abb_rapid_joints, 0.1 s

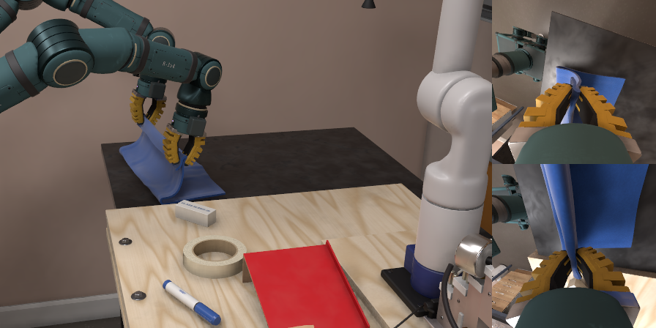R joints -9 58 16 64 -28 84 -67, 618 -25 72, -25 -4 -97, 96 14 -25, 5. L joints 10 40 9 82 -25 74 -71, 579 250 74, -24 -4 -97, 96 15 -24, 3. Torso joints 130. Camera 366 -1428 629, 26 89 -37, 96 -27 3
T_ROB_R: MoveAbsJ [-8.8,57.7,15.8,63.7,-28.5,83.7,-66.6], vmax, fine, tool0;
T_ROB_R: g_MoveTo 5.0;
T_ROB_L: MoveAbsJ [10.1,39.7,9.3,82.1,-24.9,74.1,-70.9], vmax, fine, tool0;
T_ROB_L: g_MoveTo 2.9;
Set_torso [130.0];

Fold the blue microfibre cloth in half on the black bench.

T_ROB_R: MoveAbsJ [-8.9,60.4,15.6,60.3,-28.4,85.3,-67.5], vmax, fine, tool0;
T_ROB_R: g_MoveTo 6.1;
T_ROB_L: MoveAbsJ [10.3,42.4,9.1,78.7,-24.5,76.3,-71.9], vmax, fine, tool0;
T_ROB_L: g_MoveTo 3.1;
